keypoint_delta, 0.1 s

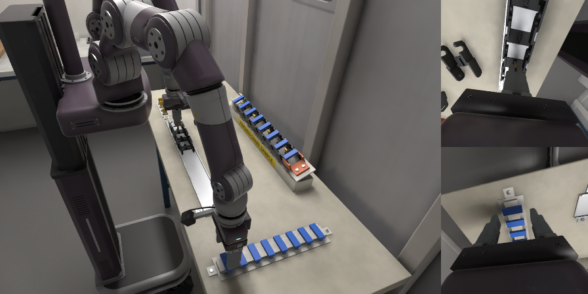R 27 596 400, 0 100 1, -33 -1 94, 64. L -166 604 994, 0 100 0, -94 0 -35, 3. Base. Camera 658, 1 59 81, 100 -2 0

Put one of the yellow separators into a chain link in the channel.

R501512494503500499501501498 L500500500504500502496500499 B500500500
